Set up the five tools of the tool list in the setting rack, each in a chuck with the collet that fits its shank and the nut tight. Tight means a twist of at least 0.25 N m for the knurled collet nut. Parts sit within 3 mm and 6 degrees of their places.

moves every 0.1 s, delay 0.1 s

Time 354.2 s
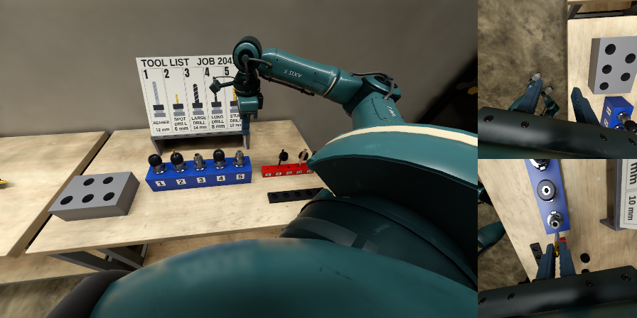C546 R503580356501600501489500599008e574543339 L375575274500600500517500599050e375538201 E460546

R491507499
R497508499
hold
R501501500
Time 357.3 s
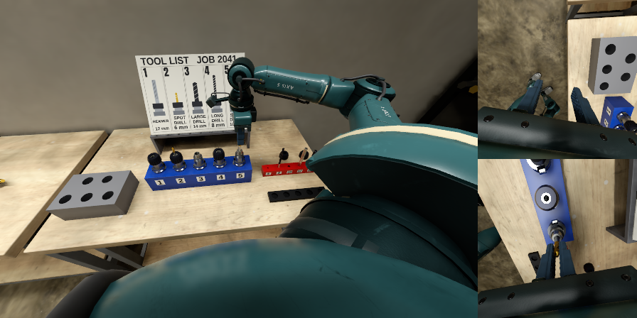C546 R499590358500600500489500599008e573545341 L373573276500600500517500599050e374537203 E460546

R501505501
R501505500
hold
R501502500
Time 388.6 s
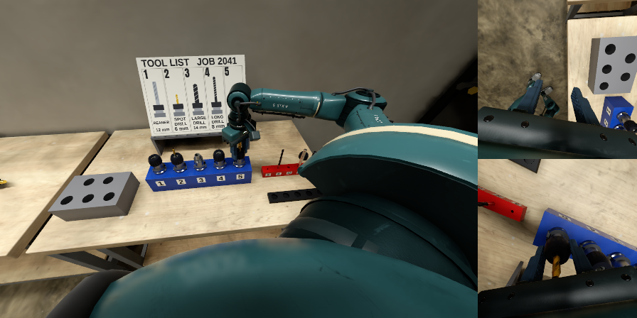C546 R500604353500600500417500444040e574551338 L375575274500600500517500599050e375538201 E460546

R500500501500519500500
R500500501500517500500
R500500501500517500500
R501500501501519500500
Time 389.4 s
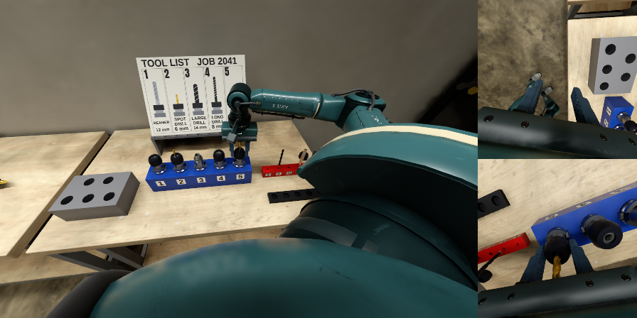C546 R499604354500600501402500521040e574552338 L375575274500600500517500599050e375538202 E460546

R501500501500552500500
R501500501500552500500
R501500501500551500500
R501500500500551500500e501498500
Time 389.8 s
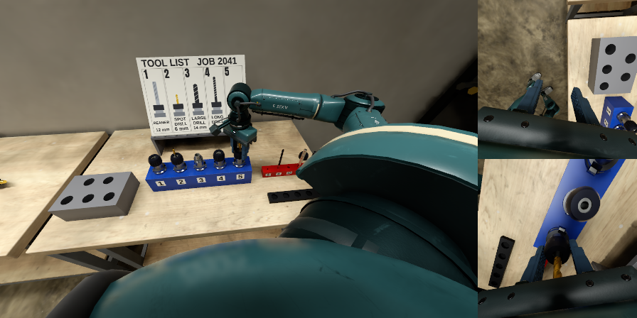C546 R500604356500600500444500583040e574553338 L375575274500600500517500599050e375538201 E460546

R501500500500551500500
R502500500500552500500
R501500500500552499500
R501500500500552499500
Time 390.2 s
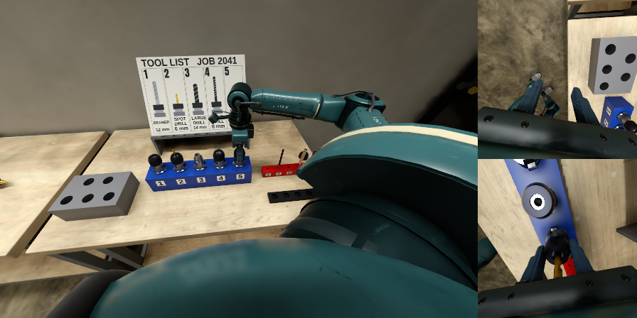C546 R501603356500600500517500599040e574552338 L375575274500600500517500599050e375538201 E460546

R501500500500551499500
R501500500500551500500
R501500500500552500500
R501500500500551500500
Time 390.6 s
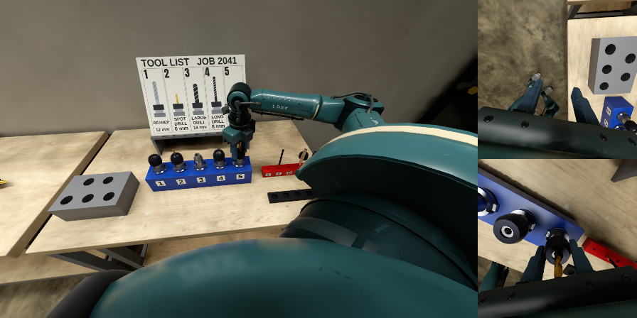C546 R502604355500600500581500559040e574553338 L375575274500600500517500599050e375538201 E460546

R501500499500551499500
R501500499500551499500e500498501
R500500500500552500500
R500500500500551500500
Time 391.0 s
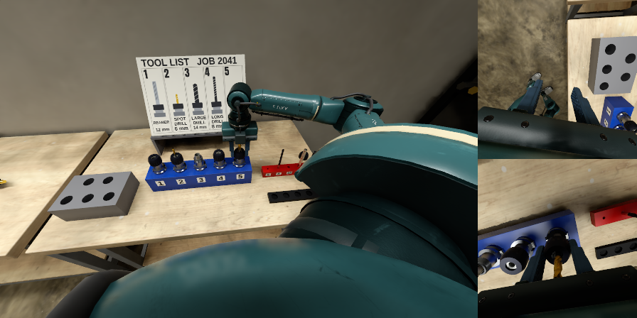C546 R502603354500600499599500487040e574553338 L375575274500600500517500599050e375538201 E460546

R500500500500551500500
R500500499500552500500
R500500499500551500500
R500500499500549500500
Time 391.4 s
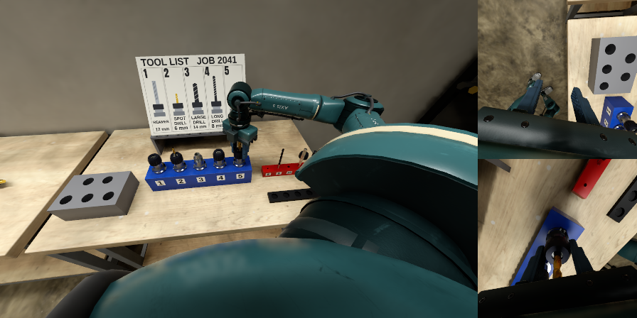C546 R502603353500600499562500422040e574554338 L375574274500600500517500599050e375537202 E460546

R500500500500540500500
R500500500500529500500
R500500500500516500500
hold
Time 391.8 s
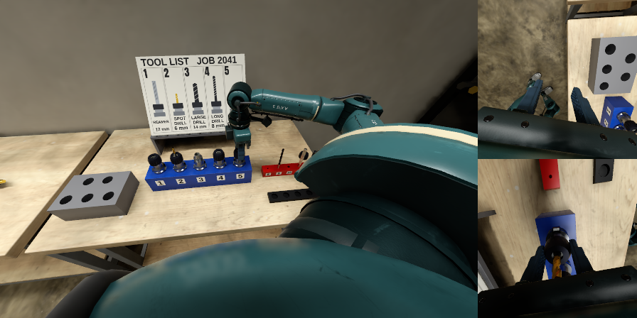C546 R501603353499600500514500401040e574554338 L375574274500600500517500599050e375537202 E460546

hold
R500500500500500500514
R500500500500500500509
hold
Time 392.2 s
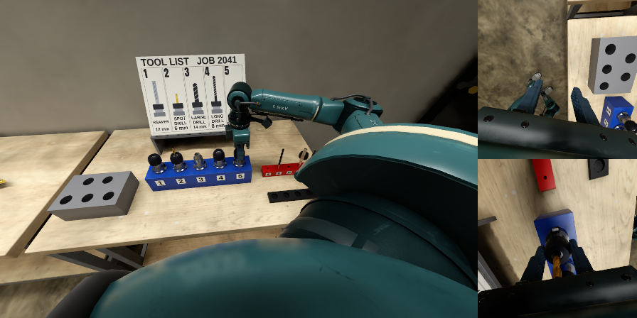C546 R501603353499600500512500401048e574554338 L375574274500600500517500599050e375537202 E460546

hold
R500500500500498500500
R500500500500488500500
R500500500500476500500
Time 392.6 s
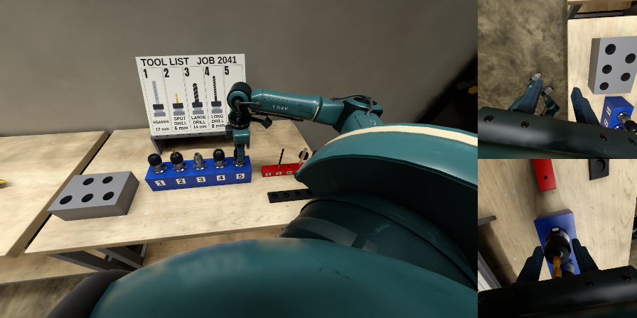C546 R501603353499600500519500402049e574554338 L375574274500600500517500599050e375537202 E460546

R501500500500462500500
R501500500500452500500
R500500500500447500500
R500500500500445500500e500495501
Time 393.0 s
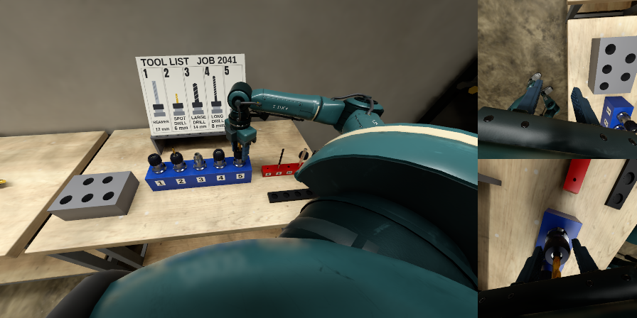C546 R502603353500600499575500434049e574554338 L375574274500600500517500599050e375537202 E460546

R500500500500445500500
R500499501500445500500
R500500501500445500500
R500500500500445500500
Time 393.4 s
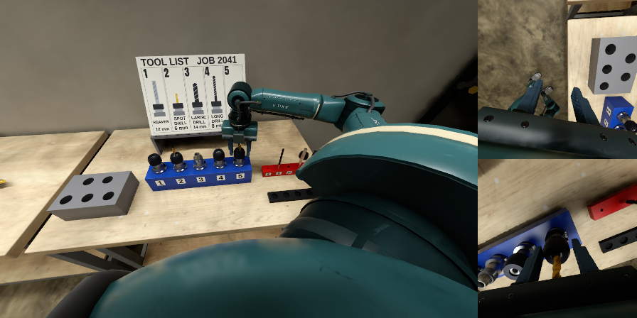C546 R503603355501600499599499511049e574553338 L375574274500600500517500599050e375537202 E460546

R500500500500445500500
R500500500500445500500
R500500500500446500500
R500500500500445500500
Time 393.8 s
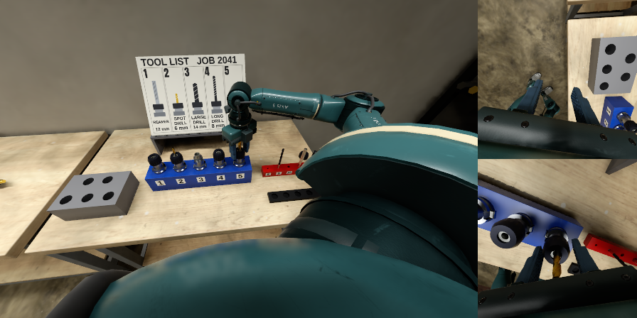C546 R502603356501600500561499580049e574553338 L375574274500600500517500599050e375537202 E460546

R500500500500445500500
R500500500500445501500e501495500
R500500500500445501500
R500500500500445500500
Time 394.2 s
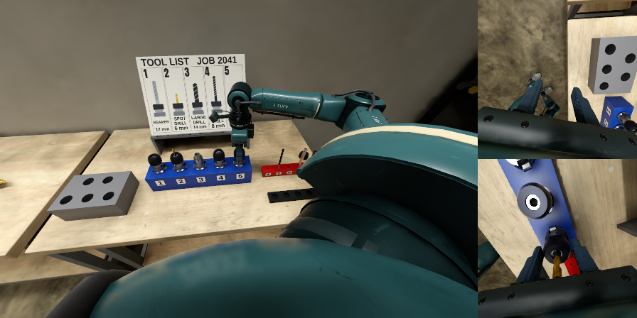C546 R501603356500600501483499599049e575551338 L375574274500600500517500599050e375537202 E460546

R499500500500445500500
R499500500500445500500
R500500500500445500500
R500500500500446500500
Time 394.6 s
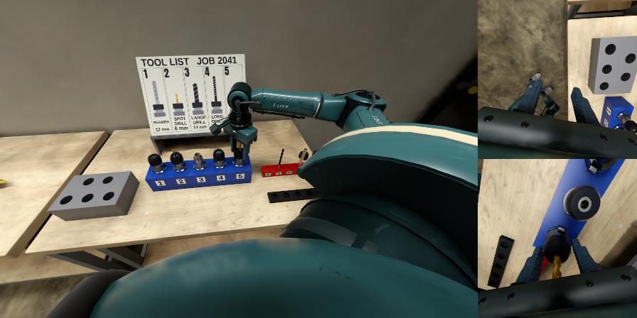C546 R500603355500600501416499555049e574551338 L375574274500600500517500599050e375537202 E460546

R500500500500445500500
R500500500500445500500
R501500500500445500500
R501500499500446500500e500496500
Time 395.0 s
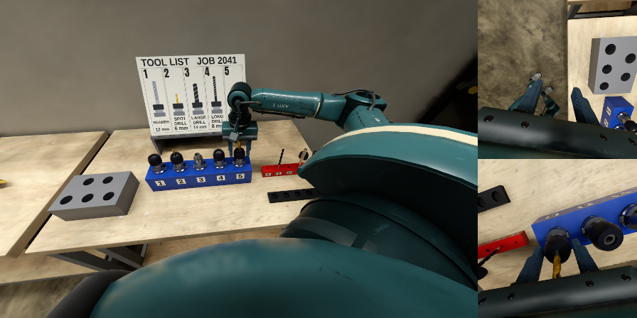C546 R500603354499600500403499476049e575551338 L375574274500600500517500599050e375537202 E460546

R500500499501445500500
R499500500501447500500
R500500500500456499500
R500500501500469499500
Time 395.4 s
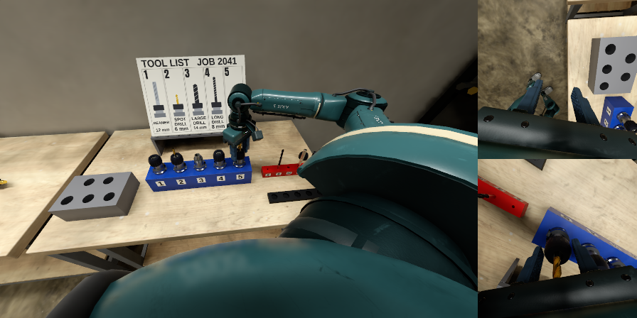C546 R500604353499600500446500416049e574551338 L375575274500600500517500599050e375538201 E460546

R500500500500484500500
R500500500500494500500
hold
R500500500500500500460
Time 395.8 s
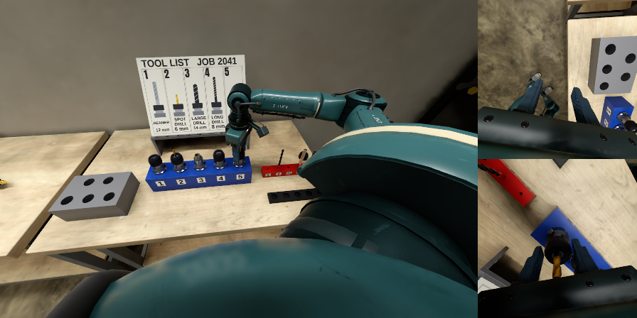C546 R501604353499600500459500409049e574551338 L375575274500600500517500599050e375538201 E460546

R500500500500501500460
R500500500500501500460
R501500501500500500460
hold
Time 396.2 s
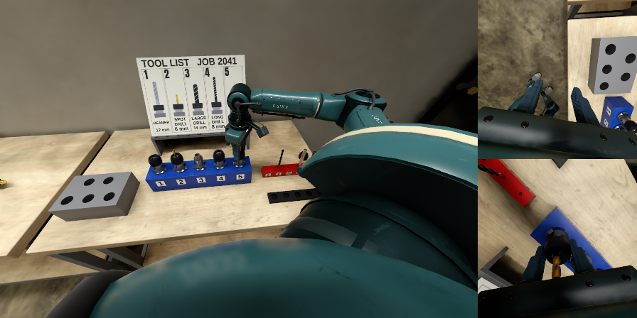C546 R501604353499600500459500409040e574551338 L375575274500600500517500599050e375538202 E460546

hold
R501500501500511500500
R501500500500524500500
R501500500500538500500
R501500500500548500500
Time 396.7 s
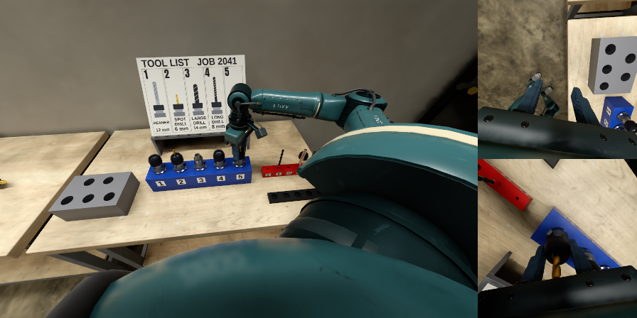C546 R500604353499600500439499421040e575551338 L375575274500600500517500599050e375538202 E460546

R501500501500553500500
R501500501500554500500
R501500501500554500500e500498501
R500500501500553499500
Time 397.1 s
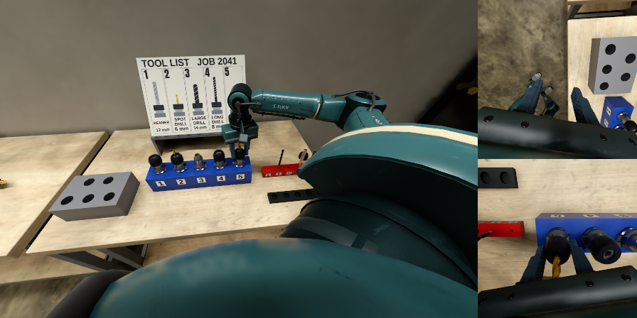C546 R500604354499600500401499486040e575551338 L375575274500600500517500599050e375538202 E460546

R501500501500554499500
R501500501501554500500
R501500501501553500500
R501500501500554500500
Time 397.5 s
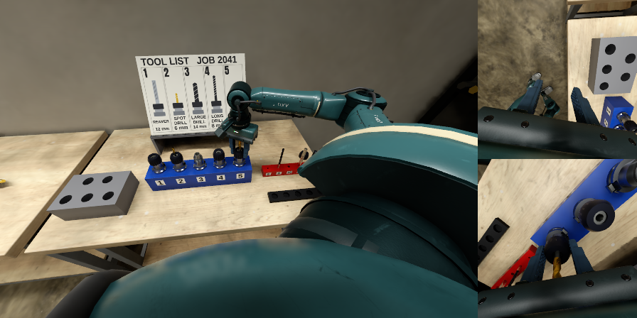C546 R500603355500600501421499561040e574551338 L375574274500600500517500599050e375537202 E460546

R501500501500554500500
R501500501500553500500
R501500501500553499500
R501500500500554499500
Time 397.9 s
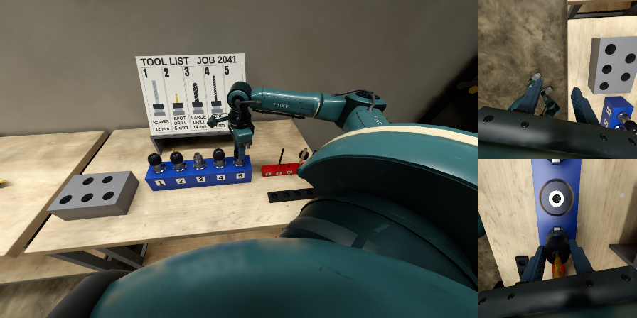C546 R500603356500600500487500599040e574552338 L375574274500600500517500599050e375537202 E460546

R502500500501554500500
R502500500500553500500e501497499
R502500500500553499500
R502500500500552499500
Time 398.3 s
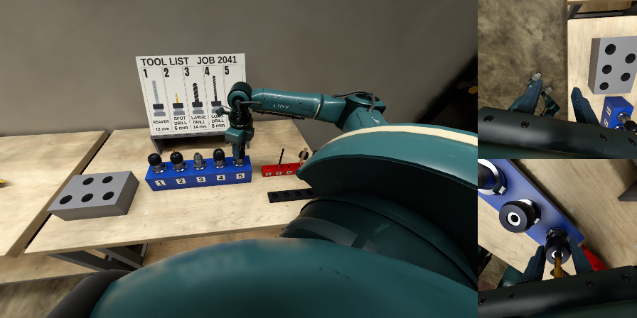C546 R502603356500600500562500579040e574552338 L375574274500600500517500599050e375537201 E460546

R502500500500542499500
R501500500500532499500
R501500500500522499500
R501500500500515500500
